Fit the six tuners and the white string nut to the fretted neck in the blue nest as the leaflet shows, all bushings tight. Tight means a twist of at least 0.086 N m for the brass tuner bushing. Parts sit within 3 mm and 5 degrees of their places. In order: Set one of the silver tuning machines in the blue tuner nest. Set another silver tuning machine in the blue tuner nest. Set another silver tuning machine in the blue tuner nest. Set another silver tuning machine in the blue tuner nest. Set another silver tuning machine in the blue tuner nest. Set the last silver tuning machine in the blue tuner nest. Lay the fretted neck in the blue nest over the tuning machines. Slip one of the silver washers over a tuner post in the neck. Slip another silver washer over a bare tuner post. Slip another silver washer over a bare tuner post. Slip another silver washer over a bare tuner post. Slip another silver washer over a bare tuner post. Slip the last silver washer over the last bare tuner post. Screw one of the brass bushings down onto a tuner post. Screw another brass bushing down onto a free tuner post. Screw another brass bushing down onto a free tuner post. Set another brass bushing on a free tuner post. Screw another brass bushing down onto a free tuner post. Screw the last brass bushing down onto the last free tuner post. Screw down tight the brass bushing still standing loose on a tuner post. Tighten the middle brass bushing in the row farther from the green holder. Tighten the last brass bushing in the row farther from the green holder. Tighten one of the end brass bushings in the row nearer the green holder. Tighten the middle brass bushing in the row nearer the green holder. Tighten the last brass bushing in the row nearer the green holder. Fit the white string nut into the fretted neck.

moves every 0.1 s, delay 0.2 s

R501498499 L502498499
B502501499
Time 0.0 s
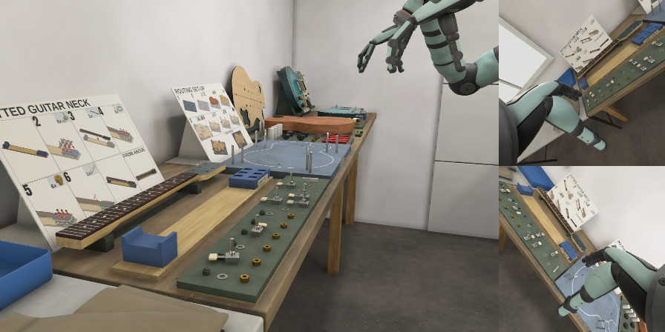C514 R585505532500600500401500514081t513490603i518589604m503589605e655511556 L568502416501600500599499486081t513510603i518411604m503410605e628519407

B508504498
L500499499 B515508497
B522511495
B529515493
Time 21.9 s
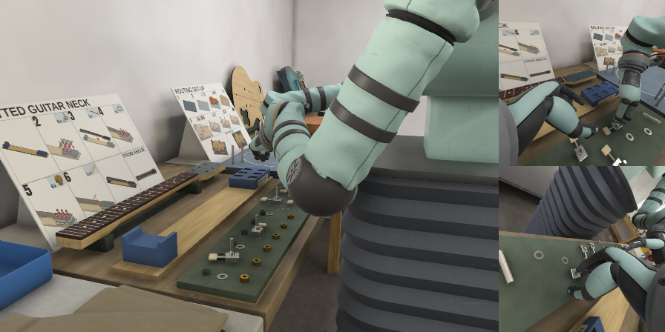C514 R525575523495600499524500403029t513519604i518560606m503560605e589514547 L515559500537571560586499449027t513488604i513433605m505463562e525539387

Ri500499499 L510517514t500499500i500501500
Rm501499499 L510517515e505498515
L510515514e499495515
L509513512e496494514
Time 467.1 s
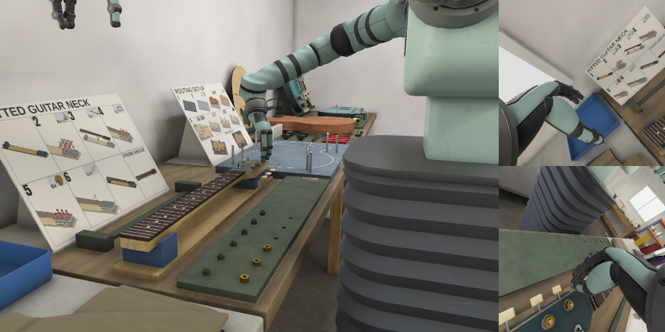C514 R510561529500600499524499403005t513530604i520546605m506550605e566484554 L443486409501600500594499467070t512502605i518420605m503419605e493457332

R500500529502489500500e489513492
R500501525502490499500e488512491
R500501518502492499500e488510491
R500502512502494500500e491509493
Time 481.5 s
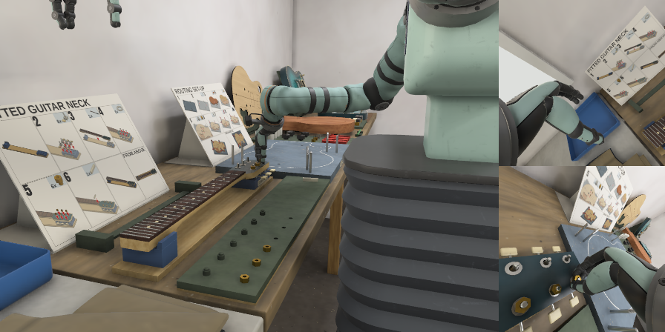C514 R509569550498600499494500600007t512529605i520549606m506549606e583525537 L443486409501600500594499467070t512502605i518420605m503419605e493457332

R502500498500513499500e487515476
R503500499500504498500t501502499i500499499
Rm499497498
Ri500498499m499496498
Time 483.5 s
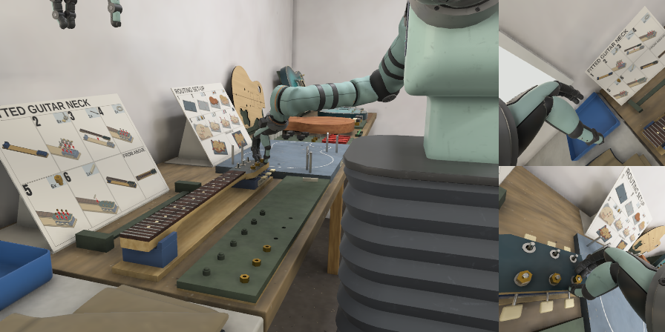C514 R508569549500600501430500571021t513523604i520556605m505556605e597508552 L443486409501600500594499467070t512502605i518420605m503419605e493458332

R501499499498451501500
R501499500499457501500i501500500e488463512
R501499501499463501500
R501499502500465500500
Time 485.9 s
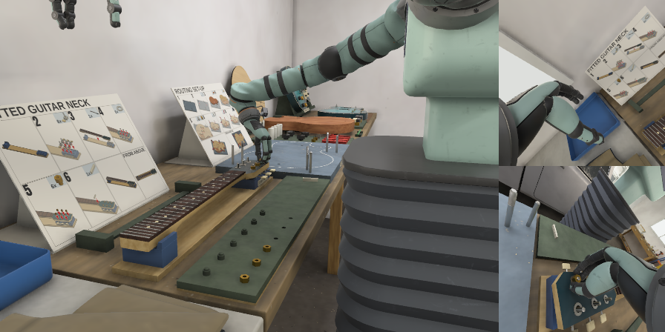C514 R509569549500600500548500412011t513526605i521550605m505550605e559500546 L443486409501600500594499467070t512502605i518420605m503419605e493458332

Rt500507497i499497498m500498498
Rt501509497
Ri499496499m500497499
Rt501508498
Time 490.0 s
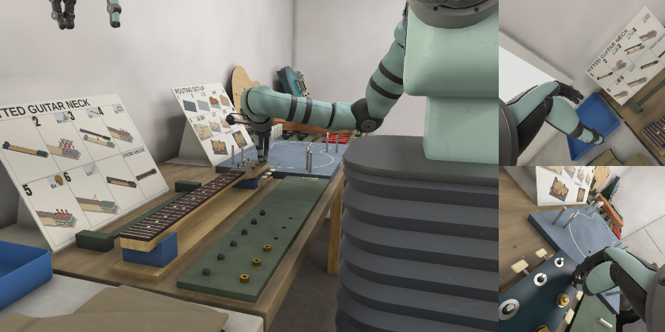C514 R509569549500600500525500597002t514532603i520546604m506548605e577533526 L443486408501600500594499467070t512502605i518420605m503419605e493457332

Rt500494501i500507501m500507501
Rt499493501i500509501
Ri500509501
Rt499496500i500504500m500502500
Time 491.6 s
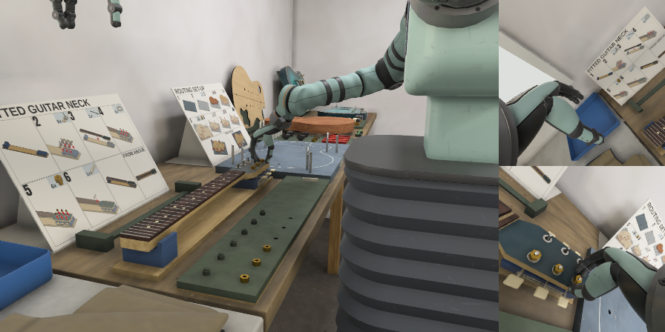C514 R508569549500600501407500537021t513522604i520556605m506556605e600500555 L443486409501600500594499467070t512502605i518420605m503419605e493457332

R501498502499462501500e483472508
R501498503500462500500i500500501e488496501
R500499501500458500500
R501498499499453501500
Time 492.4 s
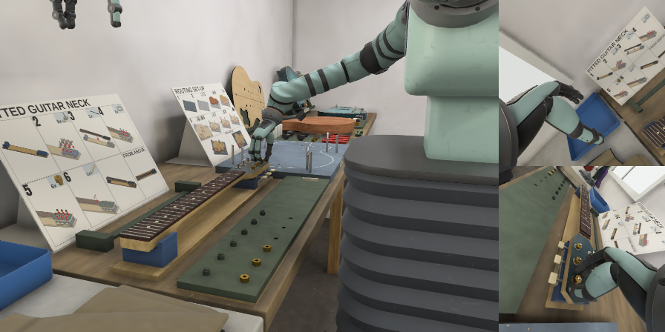C514 R509569549499600499453499412021t513522604i520556606m506556605e584499555 L443486409501600500594499467070t512502605i518420605m503419605e493457332

R500498498501449500500
R501498499501453499500
R501498499501462499500i500501500
R501498499501473499500
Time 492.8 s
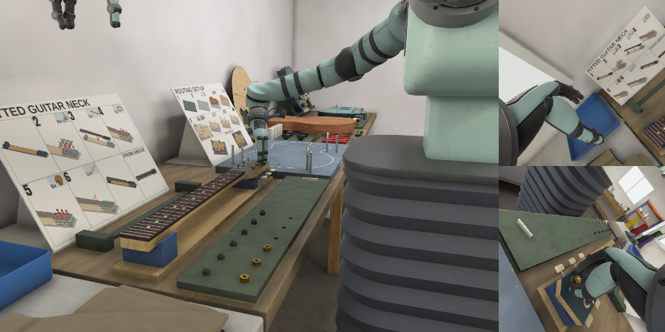C514 R509569549499600499518499402021t513522604i520556605m506556605e565501548 L443486409501600500594499467070t512502605i518420605m503419605e493457332

R501498500501487499500
R501498500501496499500
hold
Rt500503500i500497500m500496500
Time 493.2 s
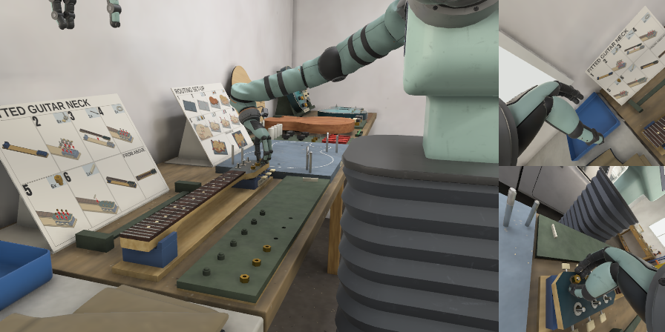C514 R509569549500600499549499413021t513522604i520556605m506556605e558500545 L443486408501600500594499467070t512502605i518420605m503419605e493457332

Ri500496500
Rt500503500m500495500
Rt500503500i500496500m500495500
Ri500496500m500496500
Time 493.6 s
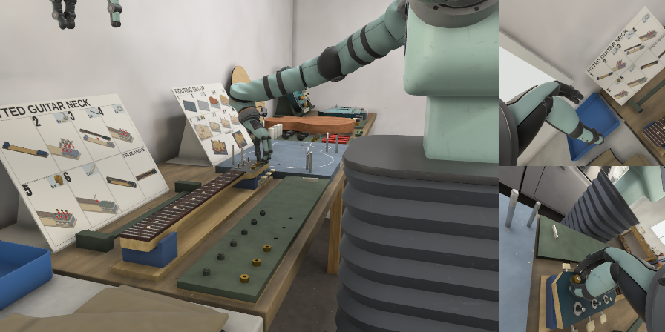C514 R509569549501600499549499413016t513525604i520553605m506553605e558500545 L443486409501600500594499467070t512502605i518420605m503419605e493457332

Rt500503500i500496500
Ri500497500
Rt500503500i500501500
Rt500502499i500499499m500498499
Rt500506499i499497499m499497499
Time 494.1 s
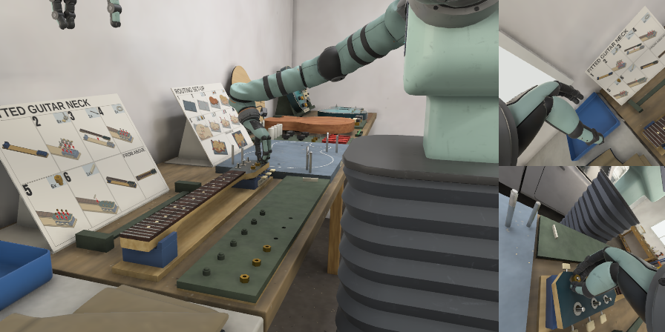C514 R509569549501600500549499413008t513528604i520550605m505548605e558500545 L443486409501600500594499467070t512502605i518420605m503419605e493457332

Rt500504499
Rt500505499i499496499
Rm500497499
Ri500496499
hold
R502498499500505500500
R502499499500516500500
R502499499500527500500t501507498i499496499e520498512
R502499500500539501500t502508498m500497499
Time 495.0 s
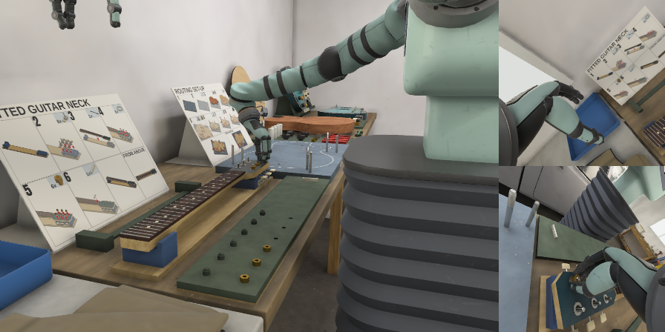C514 R509569549501600500543499410007t512528604i520548605m505547605e561500546 L443486408501600500594499467070t512502605i518420605m503419605e493457332

R502499500500548501500t503509497i499496499
R502498500500551500500
R502499500499550500500t503509497m500497499
R502499499499550501500
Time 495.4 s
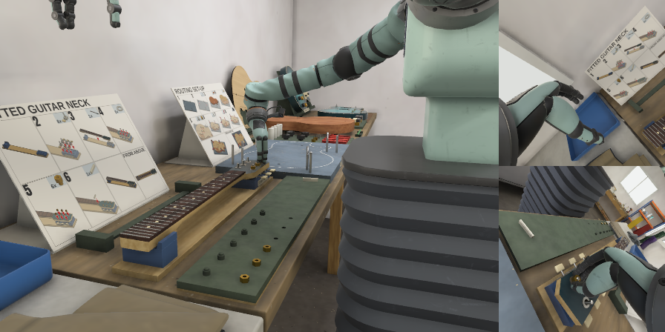C514 R509569549501600500482500402006t512528604i520548605m505547605e578499554 L443486409501600500594499467070t512502605i518420605m503419605e493457332

R502499499500550501500i499495498e535484510
R502499499500548501500
R502499499500545501500
R502499498499541501500
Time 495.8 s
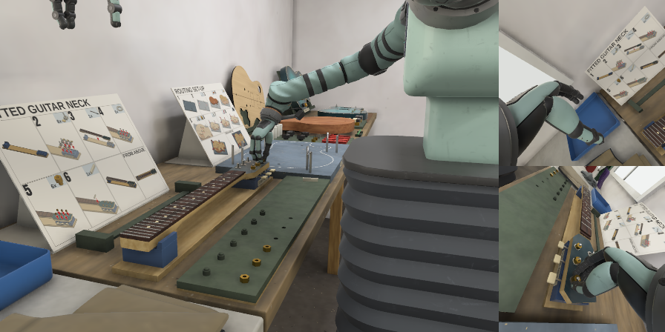C514 R508569549501600500419501442006t512529604i520548605m506547605e593492558 L443486409501600500594499467070t512502605i518420605m503419605e493458332

R502499496499536501500e512507498
R501500496499536500500e518532491
R501500498500543500500e514541486
R502499498501549501500
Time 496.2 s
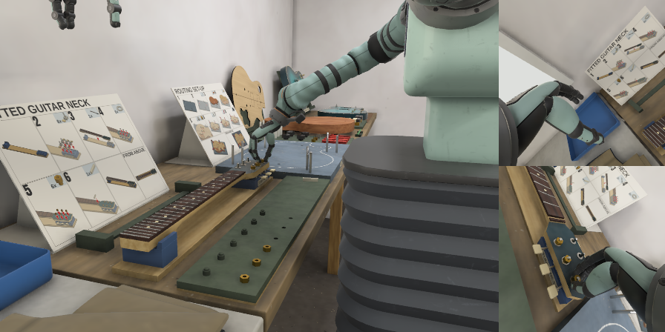C514 R508569549501600499400501498006t512529604i520548605m505547605e598494558 L443486409501600500594499467070t512502605i518420605m503419605e493457332

R501499498501551501500
R500499498501551500500
R500499498501551500500t504508498i498494498
R499499498501551500500
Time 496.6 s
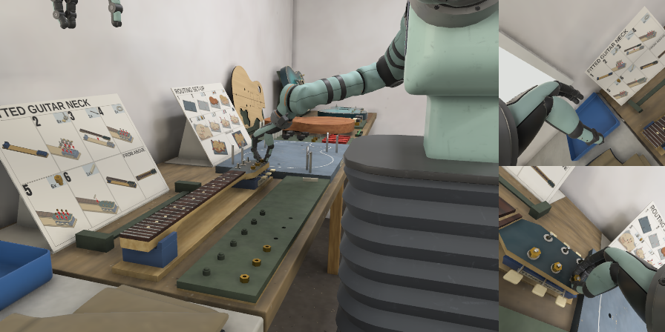C514 R509569550499600498425501566006t512529604i520549605m506547605e597511550 L444486409501600500594499467070t512502605i518420605m503419605e493457332

R499499498501551499500
R500499498501547499500e462534460
R500498498501538499500e467527461
R499499498501528499500e473523461
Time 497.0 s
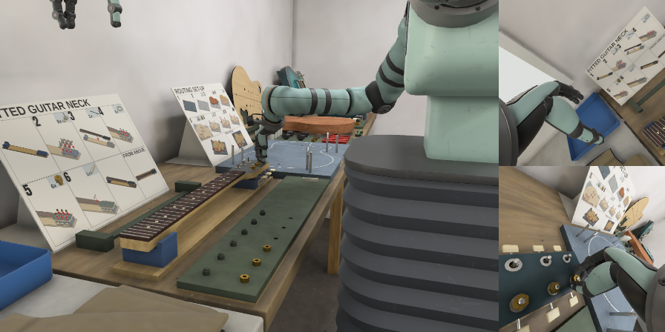C514 R509569550499600499492501600006t513529604i520549605m505546605e584528535 L443486409501600500594499467070t512502605i518420605m503419605e493457332

R500499498501515499500e484513474
R501499498e494504490
hold
hold
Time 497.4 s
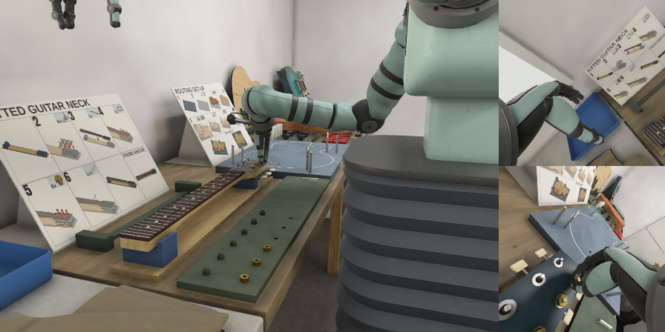C514 R509569550499600500526501597006t513529604i520549605m505546605e577534524 L443486408501600500594499467070t512502605i518420605m503419605e493457332

hold
Rt502505499i499496499m500498500
Rt500501500i500499500m500499500
Rt500499500i500501500m500501500
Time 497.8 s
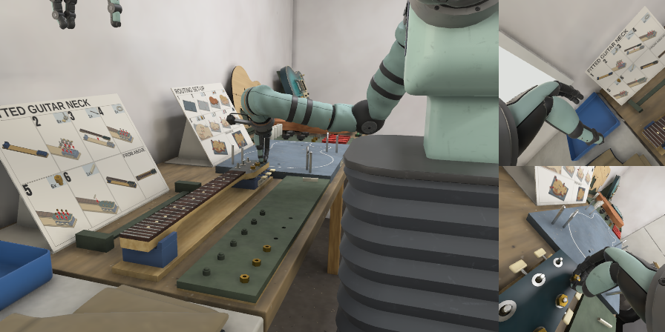C514 R509569550500600500526500597006t513529604i520549605m505546605e577534524 L443486409501600500594499467070t512502605i518420605m503419605e493457332

Rt500498500i500501500m500502500
Rt500498500i500502500m500502500
Rt500497500i500502500m500503500
Rt500495500i500505499m500509500
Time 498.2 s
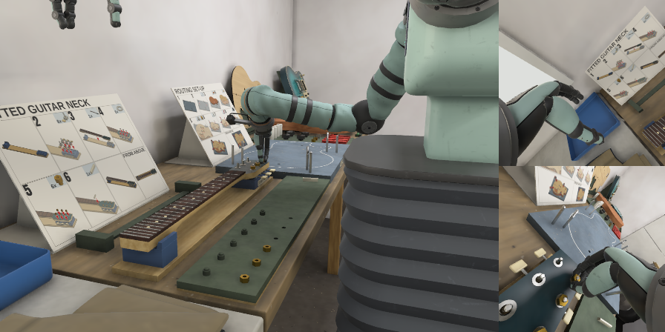C514 R509569549500600500526500597009t513527604i520551606m505548605e577534524 L443486408501600500594499467070t512502605i518420605m503419605e493457332

Rt500497500m500510500
Rt500498500i500503500m500509500
Rt500499500m500503500
R501498500500496500500m500499500
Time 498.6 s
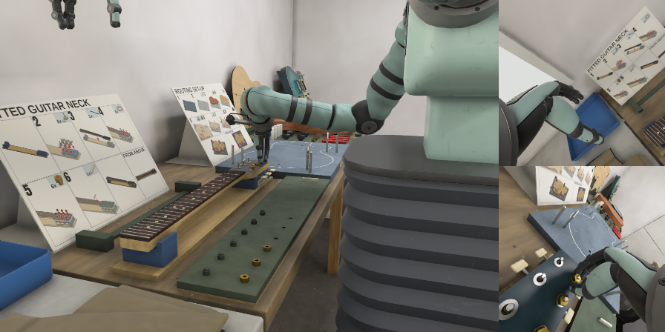C514 R509569549500600500526500597020t513523604i520555605m505556605e577534524 L443486408501600500594499467070t512502605i518420605m503419605e493457332

R501498500500486500500
R501499501500474501500
R501499501500461501500
R502499500500453500500
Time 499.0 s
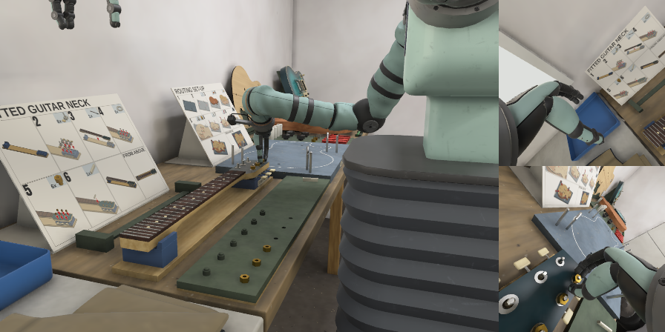C514 R508569549500600500511500599021t513523604i520556606m505557605e582530531 L443486408501600500594499467070t512502605i518420605m503419605e493457332

R502499500499450500500
R502498500499449500500e529457535
R502498499499449500500
R501498499499449500500
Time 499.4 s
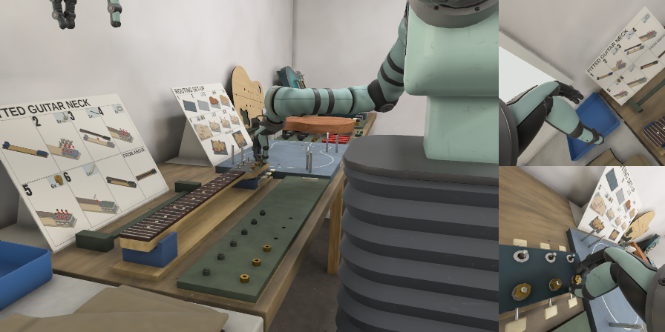C514 R508569549500600501443499582021t513523604i520556606m505556605e596514548 L443486409501600500594499467070t512502605i518420605m503419605e493457332

R501499499498449500500
R501499499498451501500
R501499500499456501500e487461514
R501499502499461501500e483471509
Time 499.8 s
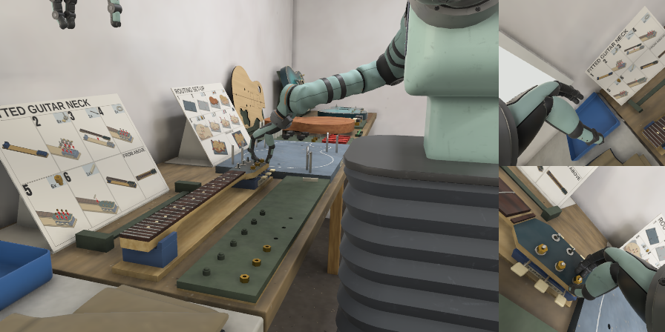C514 R508569548501600500402501519021t513523604i520556605m505556605e599497556 L443486409501600500594499467070t512502605i518420605m503419605e493457332

R501499504500461500500e488496501
R501498502500457500500e488517495
R501498499499453500500i501501499e481523492
R500498498499450500500e469520491
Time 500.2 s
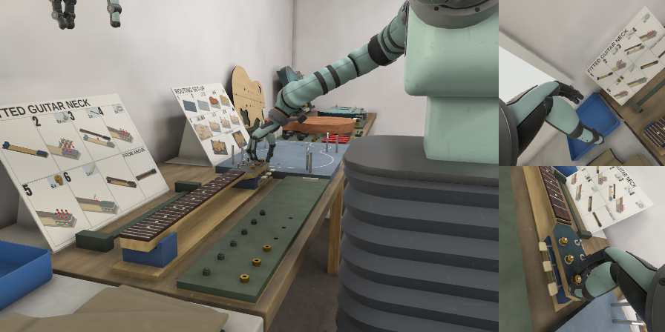C514 R508569549501600501409501458021t513523604i520556606m505556605e594493558 L443486409501600500594499467070t512502605i518420605m503419605e493457332

R500498498499450500500e460514490
R500498499499450500500i500500501e454509488
R500498499500449500500e451504485
R500498498501449499500
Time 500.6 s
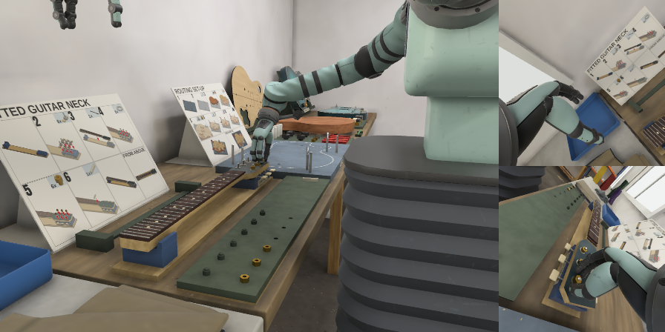C514 R509569549499600499463499407021t513523604i521557605m505556605e578500553 L443486409501600500594499467070t512502605i518420605m503419605e493457332

R501498498501454499500
R501498499501463499500
R501498499502475499500
R501498499501488499500
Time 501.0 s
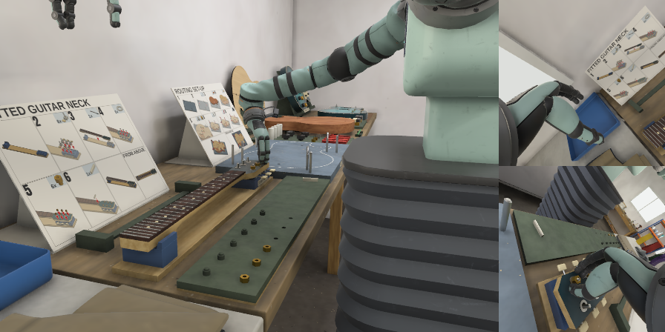C514 R509569549499600498534499406021t513523604i520556606m505556605e561500546 L443486409501600500594499467070t512502605i518420605m503419605e493457332

R501498500
R501498500501500500500
Rt500504500i500493499m500496500
hold
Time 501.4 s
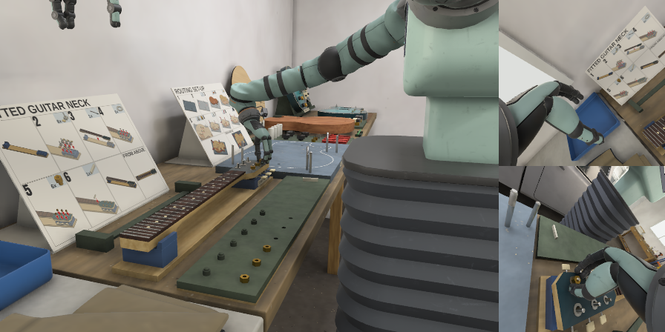C514 R509569549500600499549499413021t513523604i520556606m505556605e559500545 L443486409501600500594499467070t512502605i518420605m503419605e493457332

Rt500504500m500496500
Rt500504500i500496500m500496500
Rt500502500m500496500
Rt500501500i500501500m500501500
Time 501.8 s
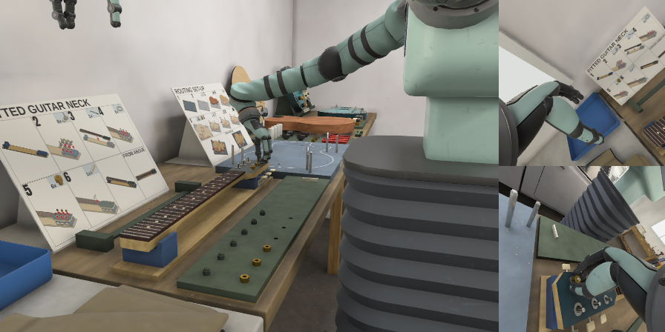C514 R509569549500600500549500413012t513526604i520550605m505552605e559500545 L443486409501600500594499467070t512502605i518420605m503419605e493457332

Rt500504498i499500499m500500499
Rt500505498i499499499m500500499
hold
Rt500505499i500498500m500498500
hold
Rt500505499
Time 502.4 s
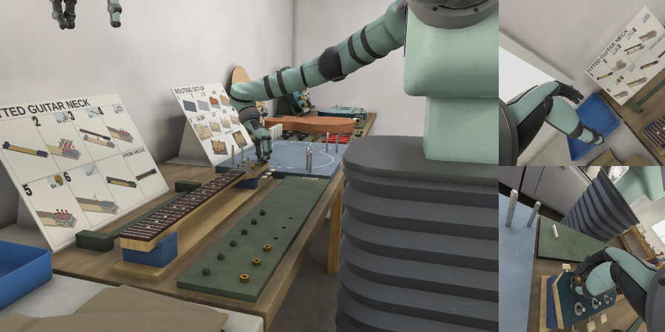C514 R509569549500600500549500413009t513528604i520549605m505550604e559500545 L443486409501600500594499467070t512502605i518420605m503419605e493457332

Rt500507498i499497499
R501498499500505500500t501508498m500498499
R501499498500516500500t501509498i499496499m500497499
R501499498500529500500
R502498499500541500500t500509497
R502499500500548501500t501511497i499496499m499496499
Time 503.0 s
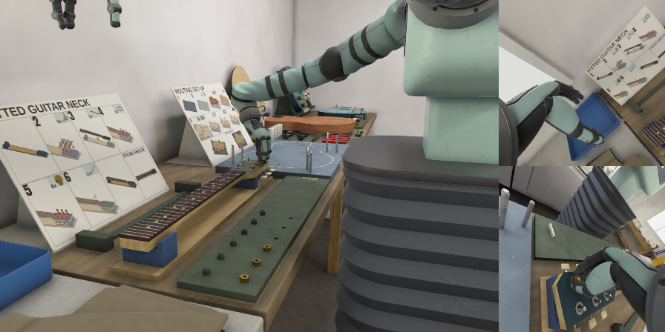C514 R509569549501600500533500405007t513528604i520548605m506549604e564501548 L443486409501600500594499467070t512502605i518420605m503419605e493457332

R501499499499550501500t501512496i499496498m499495498e544496515
R501498499499550501500t502512496
R501499499500550501500t502513496i499495499m500494498
R500499499500549501500i499495499
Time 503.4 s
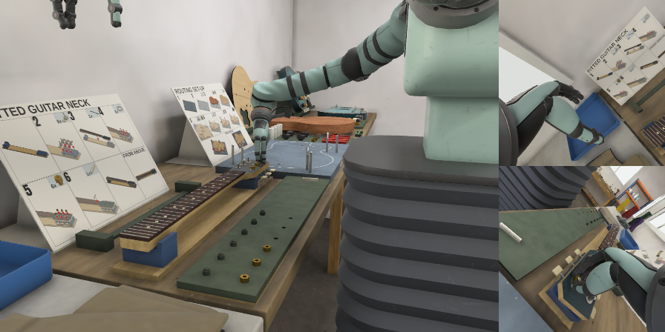C514 R509569549501600500461500408007t512529604i519547605m505549605e583499555 L444486409501600500594499467070t512502605i518420605m503419605e493457332

R501499500500548501500
R501499500500545501500
R501499499499540501500
R501500497499536501500e513510497
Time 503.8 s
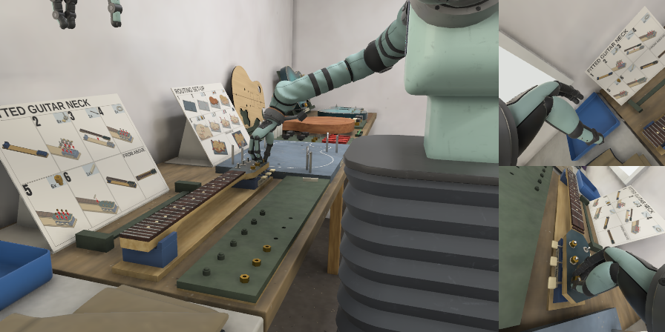C514 R509569549501600500409501459006t513530604i519547605m505549605e595491558 L443486408501600500594499467070t512502605i518420605m503419605e493457332

R501500498500538500500e518533490
R501499500501545500500e512541485
R501499500501550500500
R501499500501551500500
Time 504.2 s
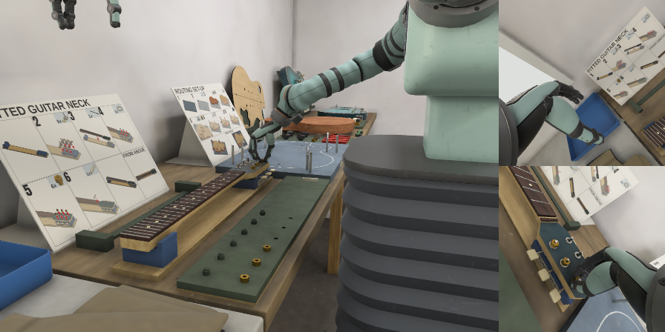C514 R508569549500600498401501517005t512530604i519546605m505549605e600500555 L443487409501600500594499467070t512502605i518420605m503419605e493457332

R501499500501551500500m499493496
R501499500501551500500
R501499500501551499500
R501499500501550498500
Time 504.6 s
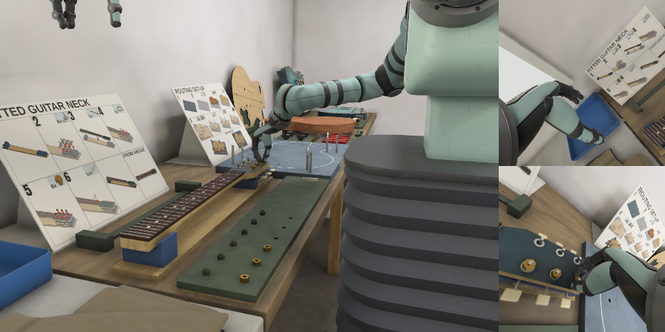C514 R508569549498600498442500582005t513530604i519547605m505549605e594518545 L443486408501600500594499467070t512502605i518420605m503419605e493457332

R502499499501545498500
R501498499502537498500
R502499498501525498500e474520463
R502499498501511499500e487511478
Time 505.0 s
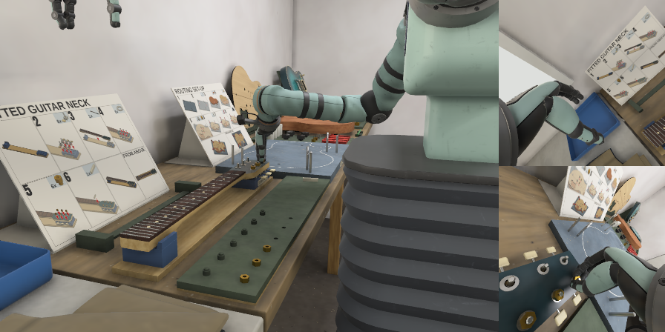C514 R508569550498600499510501600005t514530604i519547605m505549604e580532527 L443486408501600500594499467070t512502605i518420605m503419605e493457332

hold
Rt500511496m500493497
hold
R502499499t500506498i500497499m500496499
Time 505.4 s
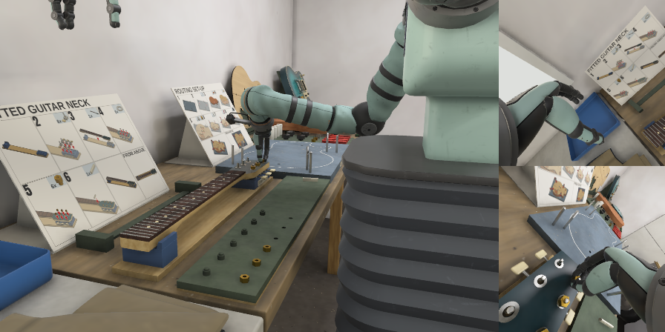C514 R509569550498600500526500597005t514530604i519547605m505549604e577535522 L443486409501600500594499467070t512502605i518420605m503419605e493457332

Rt500501500i500499500m500499500
Rt500499500i500501500m500501500
Rt500498500i499502500m500502500
Rt500498500i499502500
